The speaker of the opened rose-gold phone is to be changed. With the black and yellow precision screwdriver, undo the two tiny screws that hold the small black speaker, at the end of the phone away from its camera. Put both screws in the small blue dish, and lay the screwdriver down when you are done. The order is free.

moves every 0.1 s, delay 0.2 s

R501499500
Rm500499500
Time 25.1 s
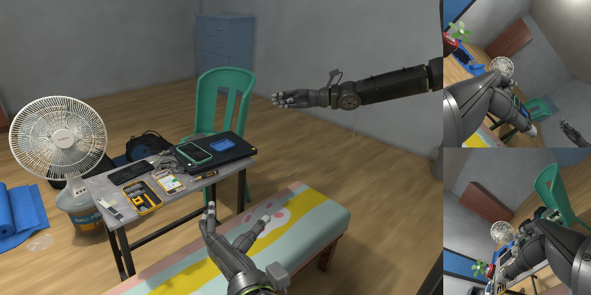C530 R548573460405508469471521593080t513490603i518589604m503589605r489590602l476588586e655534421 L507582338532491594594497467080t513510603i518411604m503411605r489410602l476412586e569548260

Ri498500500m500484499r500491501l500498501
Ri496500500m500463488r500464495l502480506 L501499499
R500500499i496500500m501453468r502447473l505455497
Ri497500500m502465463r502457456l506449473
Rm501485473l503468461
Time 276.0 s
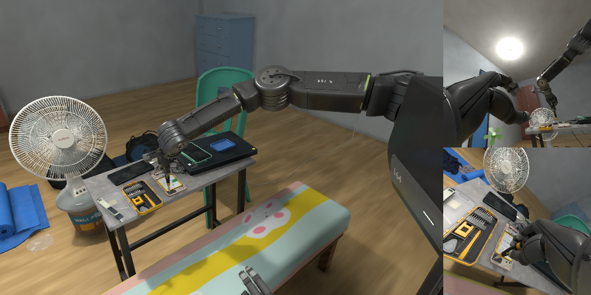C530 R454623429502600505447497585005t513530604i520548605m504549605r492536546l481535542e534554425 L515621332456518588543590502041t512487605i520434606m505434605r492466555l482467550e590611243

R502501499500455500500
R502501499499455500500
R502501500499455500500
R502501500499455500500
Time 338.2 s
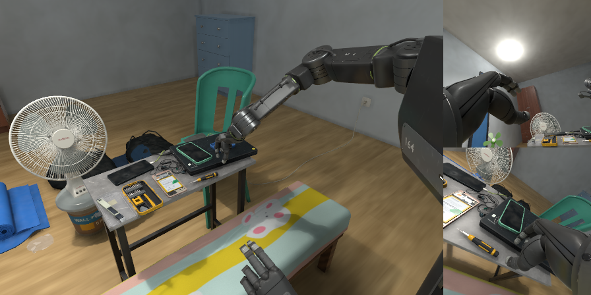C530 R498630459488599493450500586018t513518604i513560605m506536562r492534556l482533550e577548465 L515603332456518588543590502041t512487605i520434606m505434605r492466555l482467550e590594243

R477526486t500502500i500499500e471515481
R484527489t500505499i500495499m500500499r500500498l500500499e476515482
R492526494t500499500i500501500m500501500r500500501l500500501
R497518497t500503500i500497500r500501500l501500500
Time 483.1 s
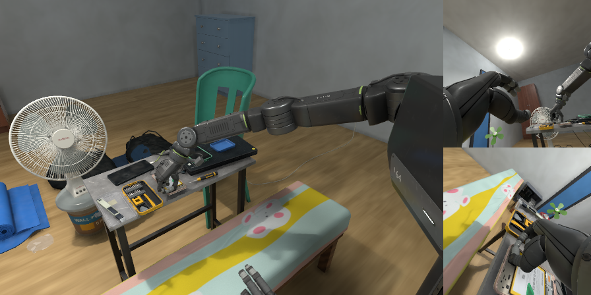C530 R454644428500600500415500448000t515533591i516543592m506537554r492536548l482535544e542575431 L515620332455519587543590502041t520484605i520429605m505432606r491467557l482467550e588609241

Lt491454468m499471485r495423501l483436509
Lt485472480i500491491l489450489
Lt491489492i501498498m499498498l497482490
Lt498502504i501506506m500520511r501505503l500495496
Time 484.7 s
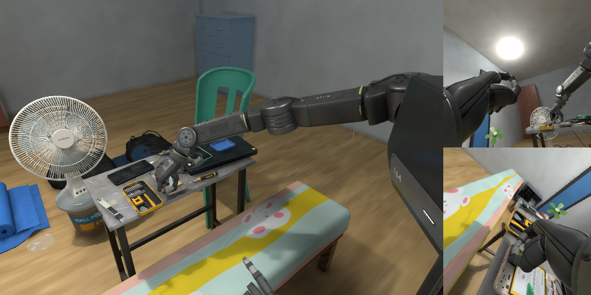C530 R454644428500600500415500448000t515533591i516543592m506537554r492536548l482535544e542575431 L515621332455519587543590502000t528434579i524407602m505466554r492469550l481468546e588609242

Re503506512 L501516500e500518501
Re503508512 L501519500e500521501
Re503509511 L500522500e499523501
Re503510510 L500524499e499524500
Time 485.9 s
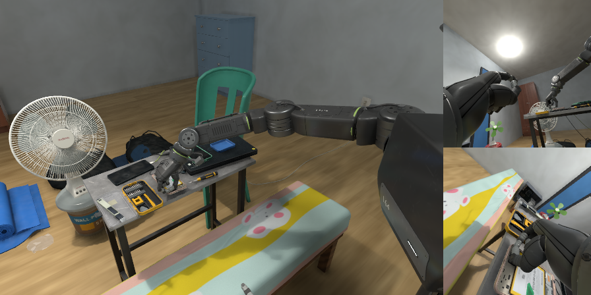C530 R454644428500600500415500448000t515533591i516543592m506537554r492536548l482535544e545583442 L515642332455519587543590502000t527434579i524407602m505466554r492469550l481468546e588629242

R501499499e500512502 L500516499e500521498
R501500499e500510501 L501513500e500517499
Re499507500 L501509500e500512500
L501506500
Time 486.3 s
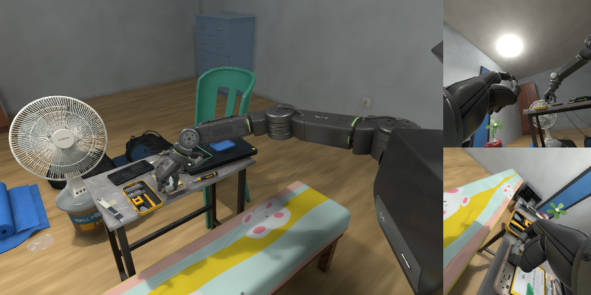C530 R454644428500600500415500448000t515533591i516543592m506537554r492536548l482535544e546587444 L515649332455519587543590502000t527434579i524407602m505466554r492469550l481468546e588637242

hold
R501499500
hold
hold
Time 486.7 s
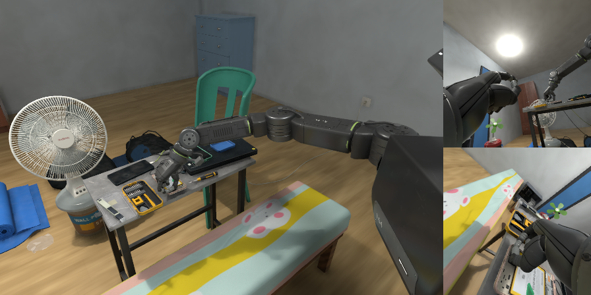C530 R454644428500600500415500448000t515533591i516543592m506537554r492536548l482535544e546588445 L515651332455519587543590502000t527434579i524407602m505466554r492469550l481468546e588640242

R501501500500496499500 L494497513497500500500
R501502499500492500500 L487495528493500499500
R501503499500489500500 L480492543489500498500
R501503499500486500500 L477491552486500498500
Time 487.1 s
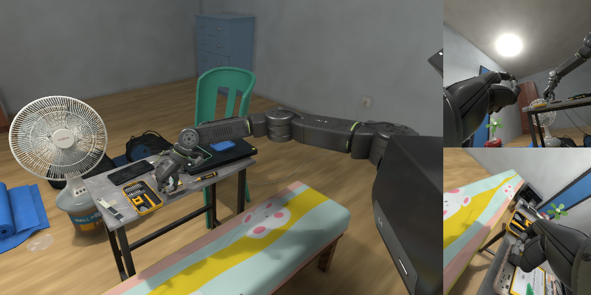C530 R454644428500600500416500446000t515533591i516543592m506537554r492536548l482535544e546588444 L514651334455521587543590501000t527434579i524407602m505466554r492469550l481468546e588641242

R501503499500484500500 L475489558484501498500
R500502499500484500500 L473488560484501498500
R501502499500488500500 L473488561484501498500
L473488561483500498500
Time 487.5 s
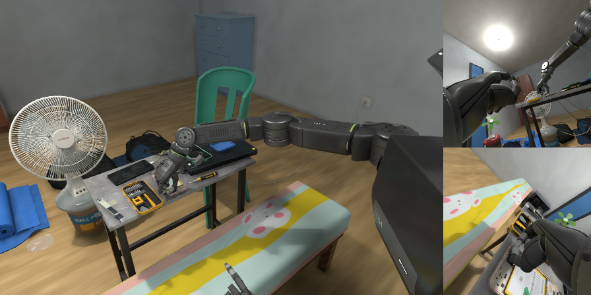C530 R454646428500600500426500433000t515533591i516543592m506537554r492536548l482535544e543591440 L505649352456535583545588487000t527434579i524407602m505466554r492469550l481468546e582647253

R501501499t500505497 L473488561483500498500
L473488561483500497500
L473488561484500497500
L473488561484500497500
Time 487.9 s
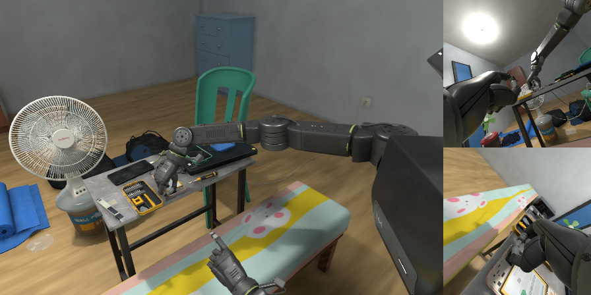C530 R454646428500600500431500427000t515533591i516543592m506537554r492536548l482535544e541592436 L496646372458551575547583470000t527434579i524407602m505466554r492469550l481468546e573653272

L473489561484500498500
R502499499 L472490561483500498500e459475560
L470495560483500498500e451465551
L468500557484500498500e446455545
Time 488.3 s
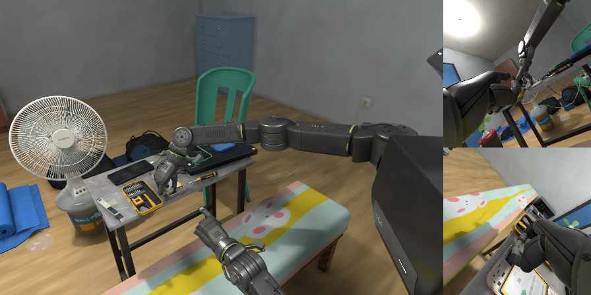C530 R454647428500600500431500427000t515533591i516543592m506537554r492536548l482535544e540592436 L486644392460565565550575456000t527434579i524407602m505466554r492469550l481468546e562652295

L467507552485500498500e447447540
L467512546486500498500e453442540
L471512535488500499500e464446536
L477509524491500499500e476454531
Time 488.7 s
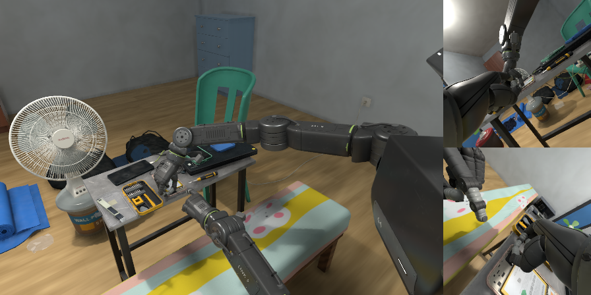C530 R454647428500600500431500427000t515533591i516543592m506537554r492536548l482535544e541592436 L475645411463577552551564443000t527434579i524407602m505466554r492469550l481468546e545639311

L485504512e487470521
L493501505e494483511
hold
hold
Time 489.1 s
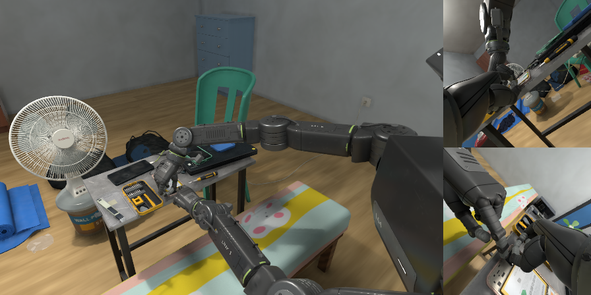C530 R454647428500600500431500427000t515533591i516543592m506537554r492536548l482535544e541592437 L468649420464582545552557437000t527434579i524407602m505466554r492469550l481468546e536623321

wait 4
L501498498
hold
hold
hold
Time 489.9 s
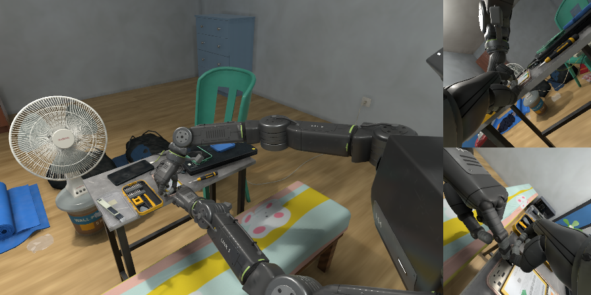C530 R454647428500600500431500427000t515533591i516543592m506537554r492536548l482535544e541592436 L468649420464582545552557437000t527434579i524407602m505466554r492469550l481468546e535622322

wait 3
L501500499
L500502500
L500504501e499495505
L500505502e499494506
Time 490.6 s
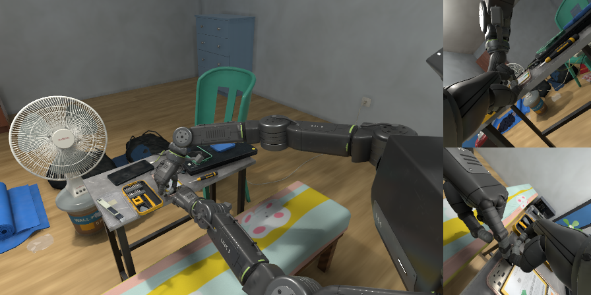C530 R454647428500600500431500427000t515533591i516543592m506537554r492536548l482535544e541592436 L468649420464582545552557437000t527434579i524407602m505466554r492469550l481468546e535622322

L500504502e498494505
L501504501e498495504
L501503500e498496502
L501502499e499496502
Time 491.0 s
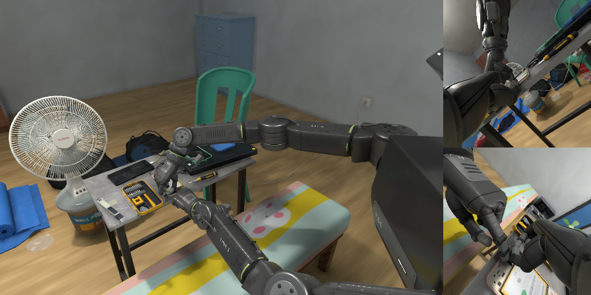C530 R454647428500600500431500427000t515533591i516543592m506537554r492536548l482535544e541592437 L467651420464582545552557437000t527434579i524407602m505466554r492469550l481468546e535621323

L501502499e499496502
L501502499e499496502
L501502499e498496501
L501502499e498497501
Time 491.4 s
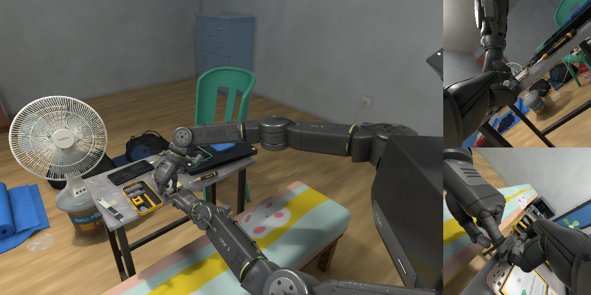C530 R454647428500600500431500427000t515533591i516543592m506537554r492536548l482535544e541592437 L467652421464582545552557437000t527434579i524407601m505466554r492469550l481468546e534620323

L501503499i500502501e499497502
L501503499e499497502
L501503499e499496502
L501503499i500504502e499496502
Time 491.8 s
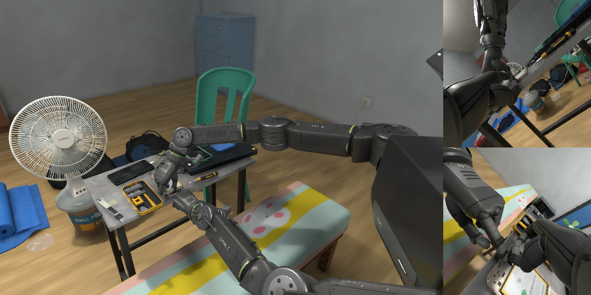C530 R454647428500600500431500427000t515533591i516543592m506537554r492536548l482535544e541592437 L467653421464582545552558437000t527434579i524405601m505466554r492469550l481468546e534619323

L501499499500500500500i500505502e500499501
Li500506503
Li500507503
Li500507503
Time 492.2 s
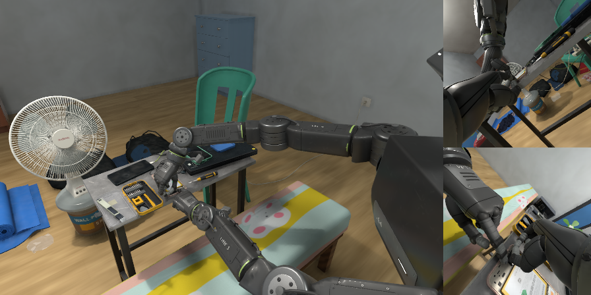C530 R454647428500600500431500427000t515533591i516543592m506537554r492536548l482535544e541592436 L467653420464581545552558437000t527434579i525403600m505466554r492469550l481468546e533619323

Li500505502
Li499505502
hold
L501502499499499500500i499506502
L501503499
R501498499
R501497499 Li500508502
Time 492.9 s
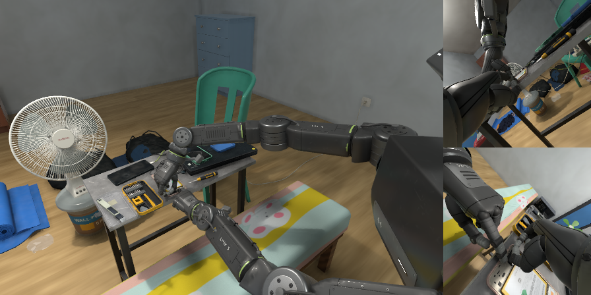C530 R454647428500600500431500427000t515533591i516543592m506537554r492536548l482535544e541592437 L467653421464581545552558437000t527434579i524405601m505466554r492469550l481468546e534619323

R501496499
R501495499 Li499510503
hold
R502494499
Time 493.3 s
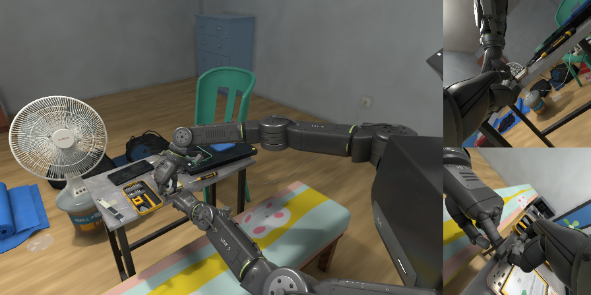C530 R454646428500600500431500427000t515533591i516543592m506537554r492536548l482535544e541592436 L467653421463581545552558438000t527434579i525405600m505466554r492469550l481468546e534620323

hold
Li499510503
hold
Li499510504
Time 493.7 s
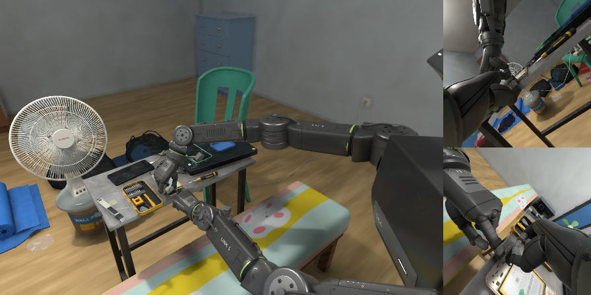C530 R454645428500600500431500427000t515533591i516543592m506537554r492536548l482535544e541591437 L467653421463581545552558438000t527434579i524406601m505466554r492469550l481468546e534620323

Li499511504
hold
Li499512504
hold
Li499512504
Li499513504
R500500499
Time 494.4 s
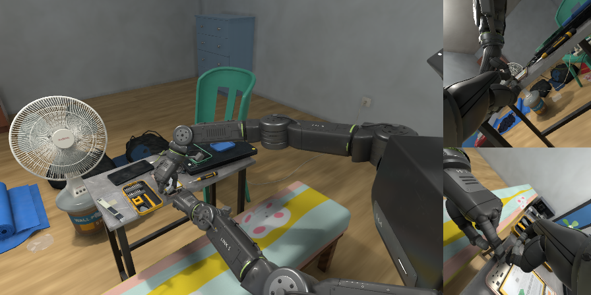C530 R454645428500600500431500427000t515533591i516543592m506537554r492536548l482535544e541591437 L467653421463581545552559438000t527434579i524406601m505466554r492469550l481468546e534620323

hold
hold
hold
R501496500 L501503499498500499500
R501492499
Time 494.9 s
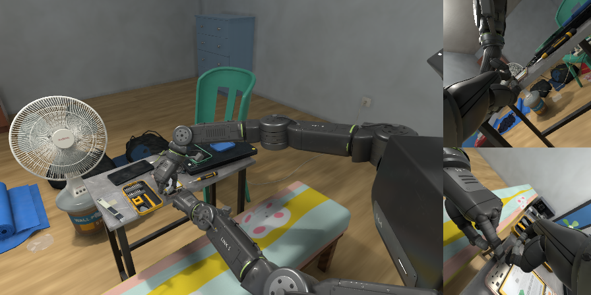C530 R454645428500600500431500427000t515533591i516543592m506537554r492536548l482535544e541592437 L467653421463581546552559438000t527434579i524407602m505466554r492469550l481468546e534620323

R501487499 Li499513503
R501486499
R501489499
hold
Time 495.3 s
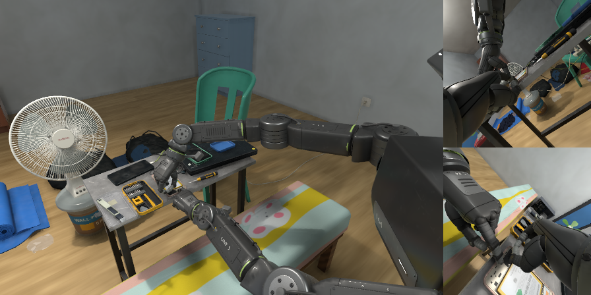C530 R454643428500600500431500427000t515533591i516543592m506537554r492536548l482535544e541591437 L467653421463581545552558437000t527434579i524407602m505466554r492469550l481468546e534619323

hold
Li498513504
hold
L501504498
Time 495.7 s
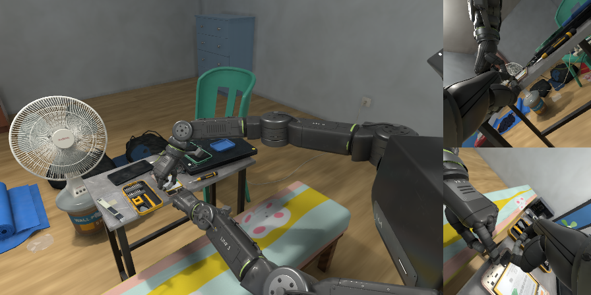C530 R454641428500600500431500427000t515533591i516543592m506537554r492536548l482535544e541590438 L467653421463581545552558437000t527434579i524407601m505466554r492469550l481468546e534619323

hold
Li499514504
hold
hold
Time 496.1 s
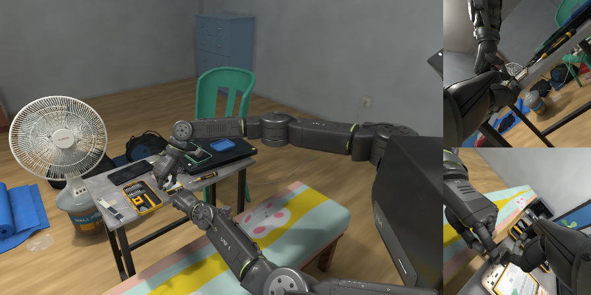C530 R454641428500600500431500427000t515533591i516543592m506537554r492536548l482535544e541590438 L467653421463581545552558437000t527434579i524407602m505466554r492469550l481468546e534619323

R507489510
R514479521
R522472535500502500500
R528473544500505500500
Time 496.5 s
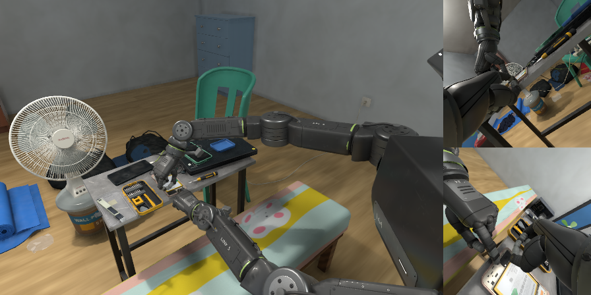C530 R454640428500600500431500427000t515533591i516543592m506537554r492536548l482535544e542589438 L467653421463581545552558437000t527434579i524407602m505466554r492469550l481468546e534619323

R532481552500510500500e534490537
R535490556500513500500e539493536
R537496558500515499500e538494533 Li499515503
R537498558500516499500
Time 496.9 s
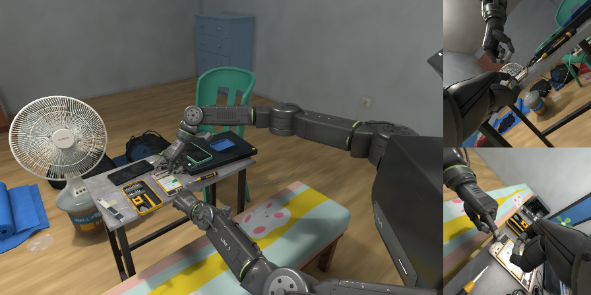C530 R462632442500600501428500431000t515533591i516543592m506537554r492536548l482535544e551585450 L467653421463581545552558437000t527434579i524407602m505466554r492469550l481468546e534619323

R537499558500516499500
R536499558500516500500 Li499515504
R536499558500516500500 Li499516504
R536499558500516500500
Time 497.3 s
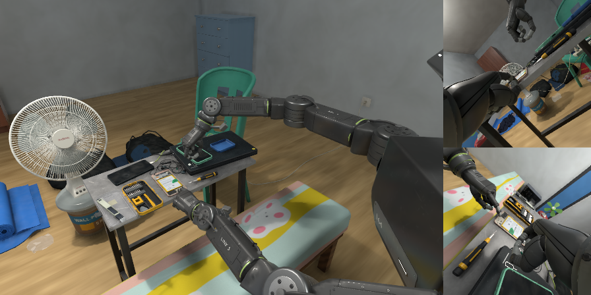C530 R474631462500600501416501445000t515533591i516543592m506537554r492536548l482535544e564584461 L467653421463581545552558438000t527434579i524408601m505466554r492469550l481468546e534620323

R537500558500515499500 Li499515504
R536502558500515499500
R534509554500512499500e515501505
R530517548500509500500e506503503
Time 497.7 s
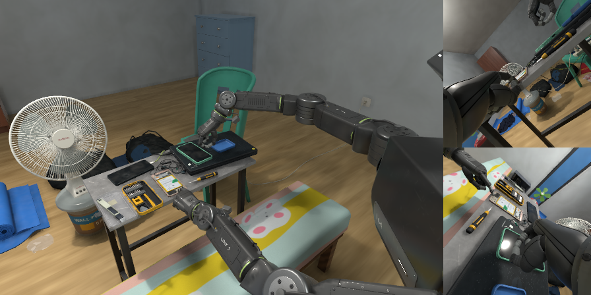C530 R486631482500600500408500461000t515533591i516543592m506537554r492536548l482535544e575584466 L467653421463581545552558438000t527434579i524408602m505466554r492469550l481468546e534620323

R523521537
R517520526
R510513515501501500500 Li499514504
hold
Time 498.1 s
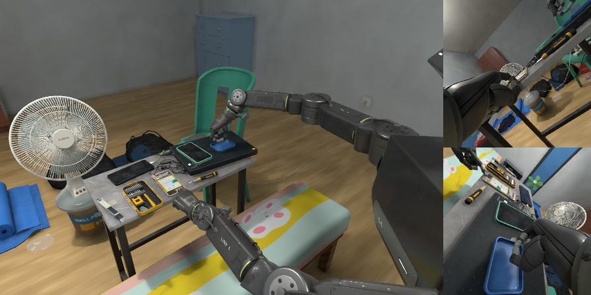C530 R496635499500600499404500472000t515533591i516543592m506537554r492536548l482535544e579585468 L467653421463581545552558438000t527434579i524408602m505466554r492469550l481468546e534619323

hold
hold
hold
hold
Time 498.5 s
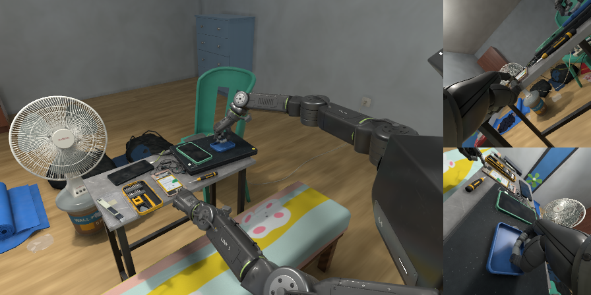C530 R499639503500600500404500473000t515533591i516543592m506537554r492536548l482535544e579586467 L467653420463581545552559438000t527434579i525408602m505466554r492469550l481468546e534619323

Li498514504
hold
R499499499
hold
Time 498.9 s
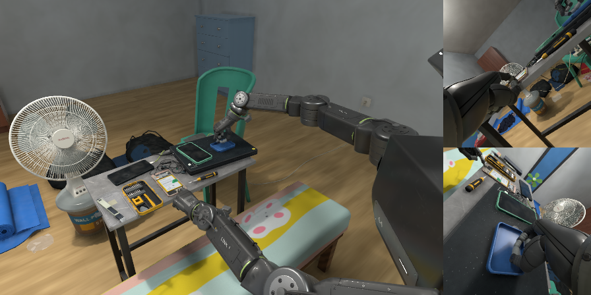C530 R499639503500600500404500473000t515533591i516543592m506537554r492536548l482535544e578586467 L467653420463581545552559438000t527434579i525408602m505466554r492469550l481468546e534619323

hold
hold
hold
R501500499
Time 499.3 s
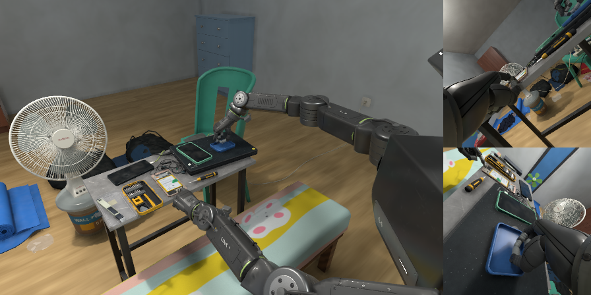C530 R498639503500600500404500473000t515533591i516543592m506537554r492536548l482535544e578587467 L467653421463581546552559438000t527434579i524408602m505466554r492469550l481468546e534619323

R501502499
R501503499
R500504499
R500504499
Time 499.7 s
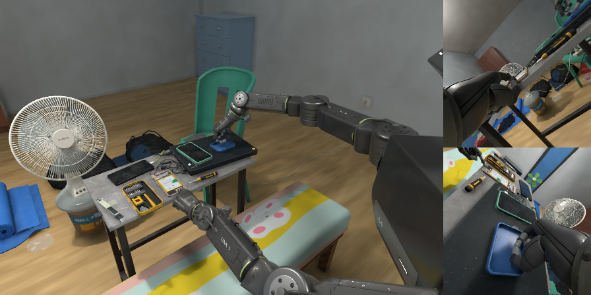C530 R498639503500600500404500473000t515533591i516543592m506537554r492536548l482535544e578587467 L467653420463581545552559438000t527434579i524408602m505466554r492469550l481468546e534619323

R500504499
R501504499 Li499514503
R501504499
R501503499
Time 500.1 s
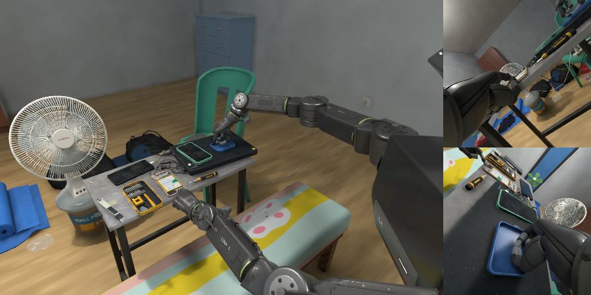C530 R498640503500600500404500473000t515533591i516543592m506537554r492536548l482535544e578587467 L467653420463581545552559438000t527434579i524408602m505466554r492469550l481468546e534619323

R500503499
R500499499 L500500499500500500500
hold
Li498514503
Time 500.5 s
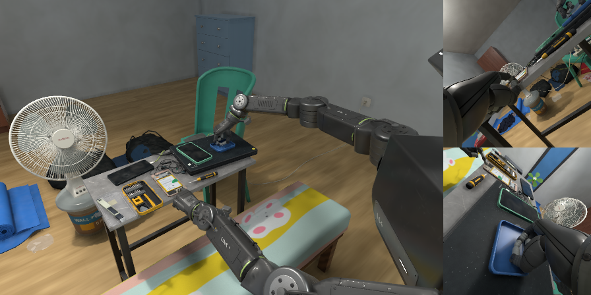C530 R498641503500600500404500473000t515533590i516542591m506537554r492536548l482535544e578588467 L467653420463581545552558438000t527434579i524408602m505466554r492469550l481468546e534619323

L501501499i498513503
R501499499 Li498511503
Li499510503
Rt501503498i501497498
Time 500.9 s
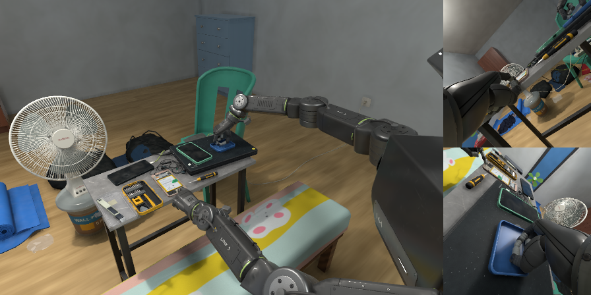C530 R498641503501600500404501473000t515533590i516542592m506537554r492536548l482535544e578588467 L467652421463581546551559438000t527434579i524411603m505466554r492469550l481468546e534619323

Rt500501500i500499500
R501498499t500499500i500501500 Li499508502
Rt500498500
R500497499t500497500i499504500 Li500507502
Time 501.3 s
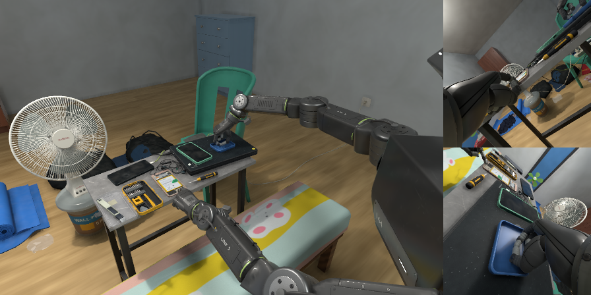C530 R498641503500600500404500473000t515533590i516542592m506537554r492536548l482535544e578588467 L467652421463581546551559438000t527434579i524411603m505466554r492469550l481468546e534619323

R500493499t500495500i499507500m500500502r500500501l500500501 Li500506502
R500487499i499507500m500499505r500500503l500499503 Li500505502
R501478499t500498500m500498504r500498505
R501474499m500500505r500499503
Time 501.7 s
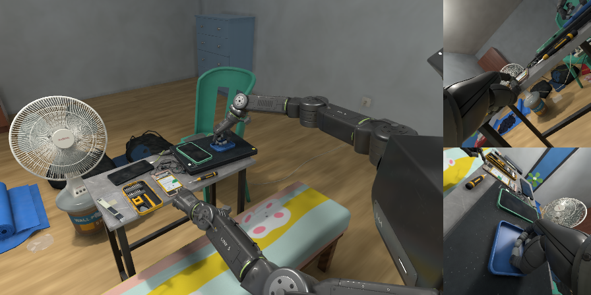C530 R498641503500600500404500473000t514530590i516546592m506537554r492536548l482535544e578587467 L467652421463581546551559438000t527434579i524410603m505466554r492469550l481468546e534619323

R501479499m500501504r500498503l500500501
Rr500499503l500500501
Rl500500501 Li499506501
Rl500500501
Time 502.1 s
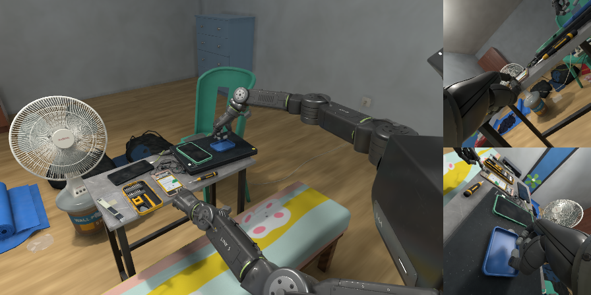C530 R498634503500600500404500473003t514528590i515551592m506536560r492535552l482534547e579585468 L467652421463581546551559438000t527434579i524410603m505466554r492469550l481468546e534619323

Rr500500501l500499503 Li499505501
Li500504501
hold
hold
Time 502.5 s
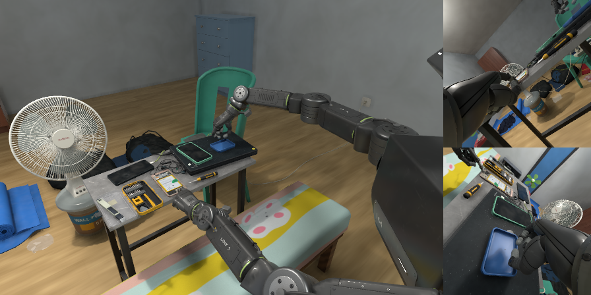C530 R498633503500600500404500473003t514528590i515551592m506537562r492534555l482533549e579585468 L467652421463581546551559438000t527434579i524410602m505466554r492469550l481468546e534619323

hold
hold
hold
Li500504502
